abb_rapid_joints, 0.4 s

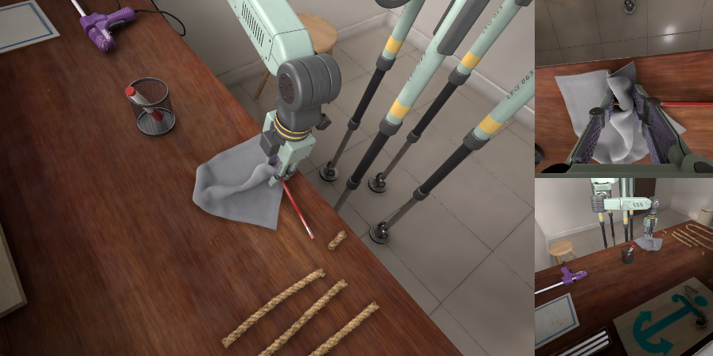R joints -15 100 -94 112 -83 88 -93, 398 420 777, 8 -6 -100, -63 77 -10, 29. Torso joints 583. Camera 409 791 1312, 0 -54 -84, -98 -16 10
MoveAbsJ [-14.8,100.1,-93.9,111.7,-83.5,88.1,-93.2], vmax, fine, tool0;
g_MoveTo 29.3;
Set_torso [583.2];

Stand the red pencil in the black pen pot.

MoveAbsJ [-12.9,99.3,-93.2,113.2,-84.3,86.2,-94.0], vmax, fine, tool0;
g_MoveTo 30.0;
